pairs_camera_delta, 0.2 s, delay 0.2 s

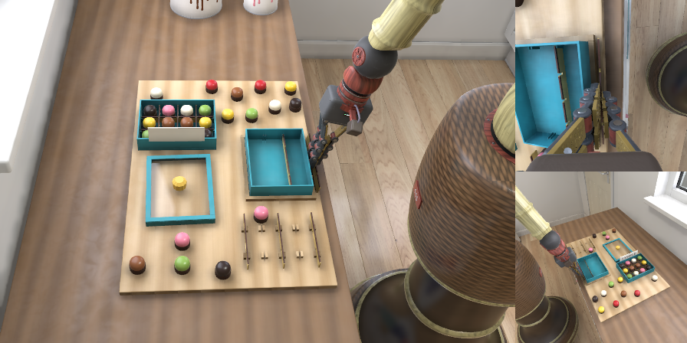R 128 -33 1267, -32 65 69, 94 16 29, 1. Base. Camera 1722, 7 -67 -74

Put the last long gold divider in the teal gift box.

position x=+7 y=-17 z=-18 grip=-1 | base forward=+0 left=+0 turn_left=+0.0
